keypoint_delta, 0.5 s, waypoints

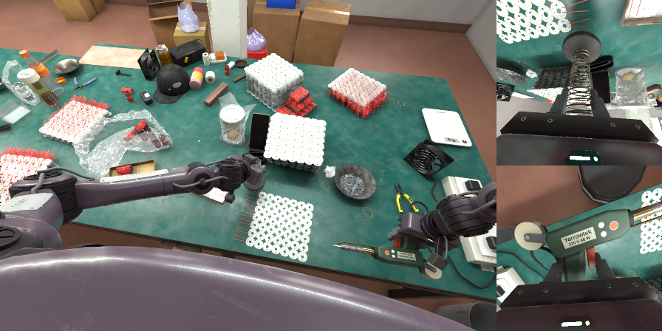R 437 649 151, -1 100 0, -91 -1 41, 54. L 26 650 406, 38 70 60, -84 -1 54, 40. Base. Head 12 58. Camera 1566, 0 85 53, 100 0 0

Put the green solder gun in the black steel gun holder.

R500499500491500503509501496 L670505464559499472522499457 B500500500 E500500
